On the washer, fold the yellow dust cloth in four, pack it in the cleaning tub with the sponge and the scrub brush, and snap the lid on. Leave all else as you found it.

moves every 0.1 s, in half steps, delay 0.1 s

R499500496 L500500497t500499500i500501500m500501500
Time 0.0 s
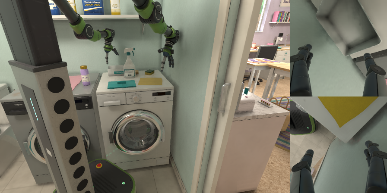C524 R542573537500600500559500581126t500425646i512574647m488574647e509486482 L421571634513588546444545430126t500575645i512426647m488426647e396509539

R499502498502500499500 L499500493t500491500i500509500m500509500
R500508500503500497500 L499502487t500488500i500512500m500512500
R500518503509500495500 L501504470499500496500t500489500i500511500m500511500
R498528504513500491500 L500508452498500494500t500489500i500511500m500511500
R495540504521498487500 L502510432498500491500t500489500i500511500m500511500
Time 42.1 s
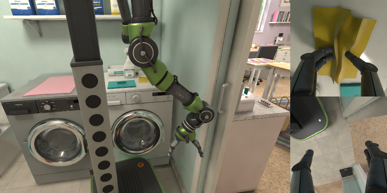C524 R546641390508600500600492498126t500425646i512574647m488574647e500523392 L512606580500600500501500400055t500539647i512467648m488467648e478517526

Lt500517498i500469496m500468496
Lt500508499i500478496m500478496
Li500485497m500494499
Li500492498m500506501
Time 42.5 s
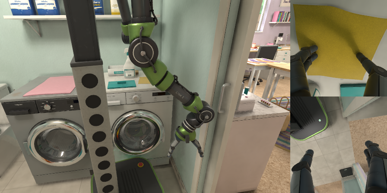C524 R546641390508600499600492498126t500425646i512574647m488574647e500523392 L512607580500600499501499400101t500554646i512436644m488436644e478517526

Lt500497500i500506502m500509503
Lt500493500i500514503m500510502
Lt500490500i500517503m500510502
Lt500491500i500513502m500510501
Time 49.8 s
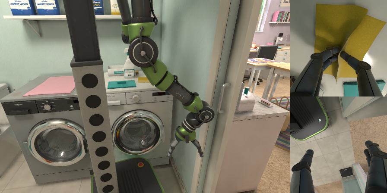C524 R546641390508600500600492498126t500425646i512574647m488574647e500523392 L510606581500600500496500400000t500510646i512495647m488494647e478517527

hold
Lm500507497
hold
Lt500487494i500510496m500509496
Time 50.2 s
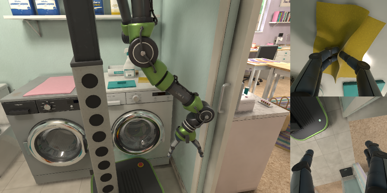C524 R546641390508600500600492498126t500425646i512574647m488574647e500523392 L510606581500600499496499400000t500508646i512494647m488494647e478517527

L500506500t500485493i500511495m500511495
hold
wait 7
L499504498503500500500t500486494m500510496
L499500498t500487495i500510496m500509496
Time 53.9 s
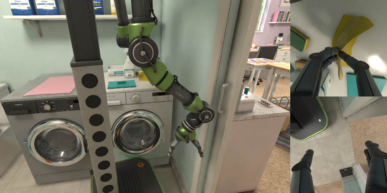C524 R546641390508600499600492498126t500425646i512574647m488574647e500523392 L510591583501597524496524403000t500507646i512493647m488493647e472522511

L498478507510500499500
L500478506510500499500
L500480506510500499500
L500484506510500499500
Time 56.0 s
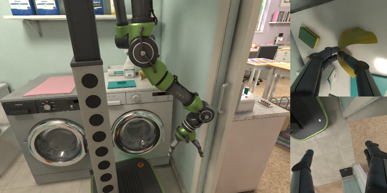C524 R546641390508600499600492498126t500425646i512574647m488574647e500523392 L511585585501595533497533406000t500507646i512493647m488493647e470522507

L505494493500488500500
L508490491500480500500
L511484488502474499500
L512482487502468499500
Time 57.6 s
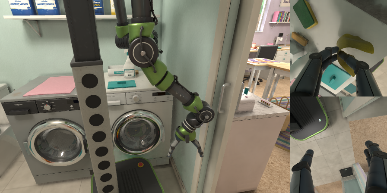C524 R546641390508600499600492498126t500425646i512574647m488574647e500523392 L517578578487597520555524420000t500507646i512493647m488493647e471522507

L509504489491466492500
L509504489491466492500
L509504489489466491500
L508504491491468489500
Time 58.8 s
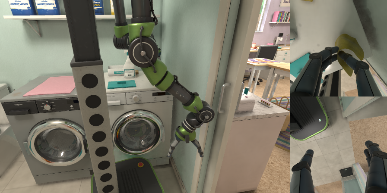C524 R546641390508600499600492498126t500425646i512574647m488574647e500523392 L522579573499600500590501457000t500507646i512493647m488493647e468523503

L503506495493470482500
L503508492494470481500
L505508493494470481500
L503508495496470480500
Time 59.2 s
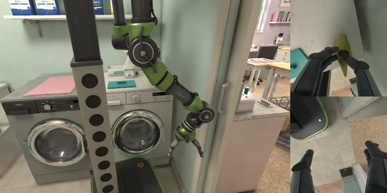C524 R546641390508600499600492498126t500425646i512574647m488574647e500523392 L523579572509600497596491473000t500507646i512493648m488493647e466523500

L502508496497470481500
L502508496499472480500
L500508494499472480500
L502510493499472480500
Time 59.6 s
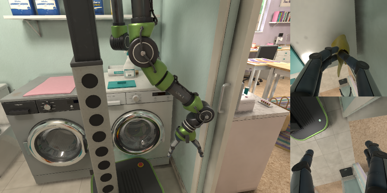C524 R546641390508600499600492498126t500425646i512574647m488574647e500523392 L524580571521598498597479490000t500507646i512493648m488493647e464523495

L500508494499472480500
L502508496500476482500
L502506496501480486500
L502506496501486492500
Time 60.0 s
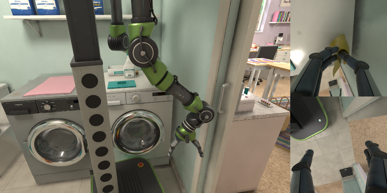C524 R546641390508600500600492498126t500425646i512574647m488574647e500523392 L524580571529596501596471501000t500507646i512493648m488493647e462523490

L500504497500492494500
hold
hold
hold
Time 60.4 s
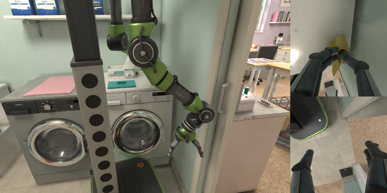C524 R546641390508600500600492498126t500425646i512574647m488574647e500523392 L525580571531595502595469505000t500507646i512493648m488493647e462523488

hold
hold
hold
hold
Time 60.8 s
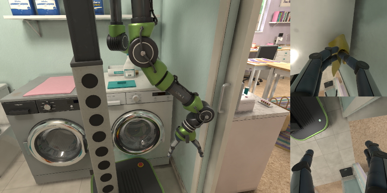C524 R546641390508600500600492498126t500425646i512574647m488574647e500523392 L525580571531595502595469505000t500507646i512493648m488493647e462523488

hold
L500504500
hold
hold
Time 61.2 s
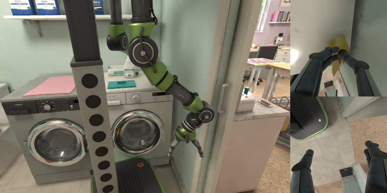C524 R546641390508600500600492498126t500425646i512574647m488574647e500523392 L525581571531595502595469505000t500507646i512493648m488493647e462523488

hold
L498504501500500503500
L497504500500500506500
L499502498499500514500
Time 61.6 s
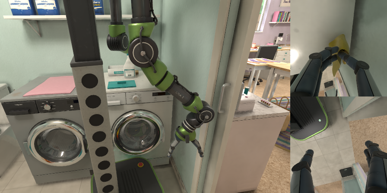C524 R546641390508600500600492498126t500425646i512574647m488574647e500523392 L525581571530595502595470505000t500507646i512493648m488493647e462523489

L499500498499500520500
L500500500498500525500
L498500501499500530500
L500500500499500533500
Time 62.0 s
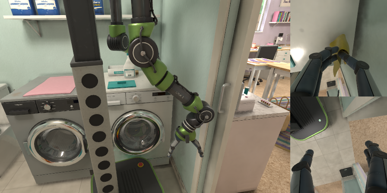C524 R546641390508600500600492498126t500425646i512574647m488574647e500523392 L524580571516599501599484505000t500507646i512493648m488493647e462523491

L497498500499500535500
L499498498498500534500
L499498498498500534500
L499500498498500534500
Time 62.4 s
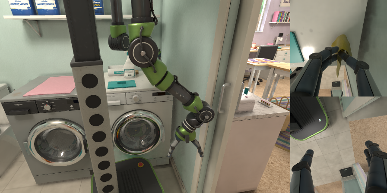C524 R546641390508600499600492498126t500425646i512574647m488574647e500523392 L524580571500600500600500505000t500507646i512493648m488493647e464523495

L497500500498500537500
L497500500496500535500
L497500500492500533500
L498498501485500529500
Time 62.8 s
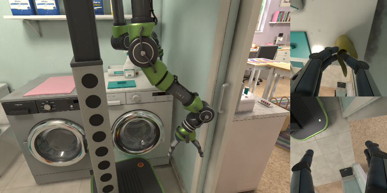C524 R546641390508600499600492498126t500425646i512574647m488574647e500523392 L523579571482598498598518504000t500507646i512493648m488493647e467523500

L498500501480498523500
L498498504475498514500
L497500503471498507500
L497500503472498501500
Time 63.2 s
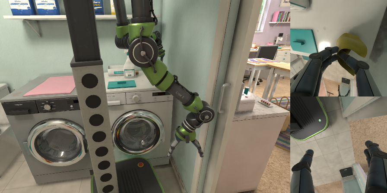C524 R546641390508600500600492498126t500425646i512574647m488574647e500523392 L523579571472595486596528502000t500507646i512493648m488493647e472522507

L498500501473498500500
L498500501479498497500
L498502501485498498500
hold
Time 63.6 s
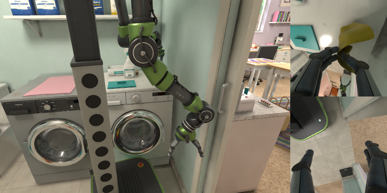C524 R546641390508600499600492498126t500425646i512574647m488574647e500523392 L522578571473593474596528500000t500507646i512493648m488493647e475521512

hold
hold
hold
hold
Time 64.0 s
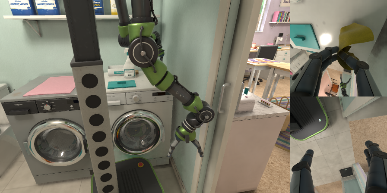C524 R546641390508600499600492498126t500425646i512574647m488574647e500523392 L522578571473592473596528500000t500507646i512493648m488493647e475521513

hold
hold
hold
hold
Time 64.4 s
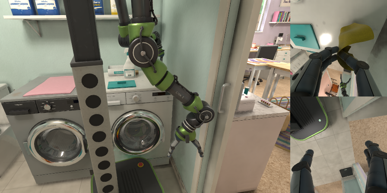C524 R546641390508600499600492498126t500425646i512574647m488574647e500523392 L522578571473592473596528500000t500507646i512493648m488493647e475521513

hold
hold
hold
hold
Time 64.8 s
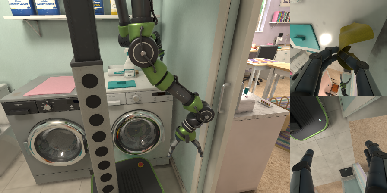C524 R546641390508600499600492498126t500425646i512574647m488574647e500523392 L522578571473592473596528500000t500507646i512493648m488493647e475521513

hold
hold
L499502498499500498500
L499502498499500496500
L500502497498500491500
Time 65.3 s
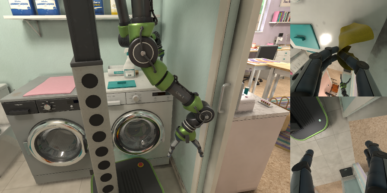C524 R546641390508600499600492498126t500425646i512574647m488574647e500523392 L522578571474592472596527499000t500507646i512493648m488493647e475521513

L500504497498498489500
L500504497497498484500
L500504497497498481500
L500502497496500480500
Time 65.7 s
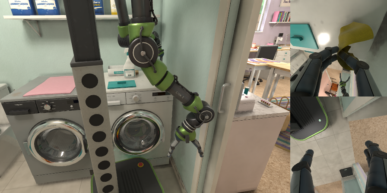C524 R546641390508600499600492498126t500425646i512574647m488574647e500523392 L523578570480594471598521500000t500507646i512493648m488493647e473521512

L500502497496500477500
L499502498496500477500
L499504498497498479500
L499504498497500479500
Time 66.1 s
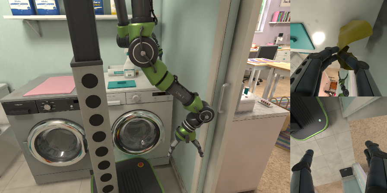C524 R546641390508600499600492498126t500425646i512574647m488574647e500523392 L523578570491595469600510500000t500507646i512493648m488493647e472522510

L500504497497500479500
L500504497499500477500
L499504496500500479500
L500504497502500477500
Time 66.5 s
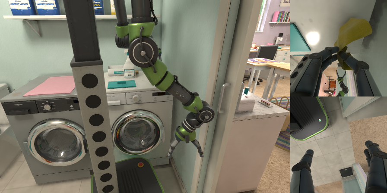C524 R546641390508600499600492498126t500425646i512574647m488574647e500523392 L524578570502595468600498500000t500507646i512493648m488493647e470522509

L500504497502500477500
L500506497503498479500
L499506496504498478500
L499506496504498478500
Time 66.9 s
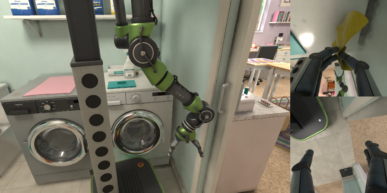C524 R546641390508600499600492498126t500425646i512574647m488574647e500523392 L524578569513594469599487500000t500507646i512493648m488493647e468522506

L499504496504500478500
L500506497506500479500
L500506497506498479500
L500506497506498479500
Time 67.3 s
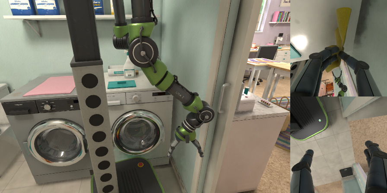C524 R546641390508600499600492498126t500425646i512574647m488574647e500523392 L524579569524593471597475500000t500507646i512493648m488494647e467523503

L499506496506498479500
L499506496506498479500
L500504497505498482500
L500504497504498486500
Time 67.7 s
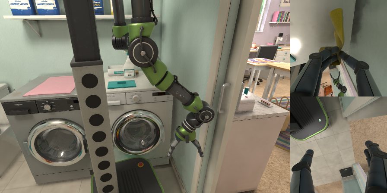C524 R546641390508600499600492498126t500425646i512574647m488574647e500523392 L525579569534590474593464500000t500507646i512493648m488494647e466523501

L499504498502500490500
hold
hold
hold
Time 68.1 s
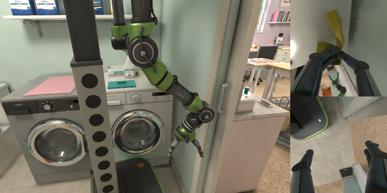C524 R546641390508600499600492498126t500425646i512574647m488574647e500523392 L525579569539589476591460500000t500507646i512493648m488494647e465523500

hold
hold
hold
hold
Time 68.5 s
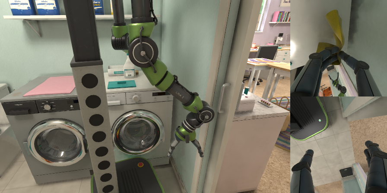C524 R546641390508600499600492498126t500425646i512574647m488574647e500523392 L525579569539589476591459499000t500507646i512493648m488494647e465523500

hold
hold
hold
hold
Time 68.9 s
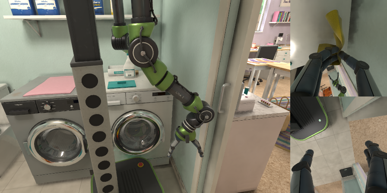C524 R546641390508600499600492498126t500425646i512574647m488574647e500523392 L525579569539589476591459500000t500507646i512493648m488494647e465523500

hold
hold
hold
hold
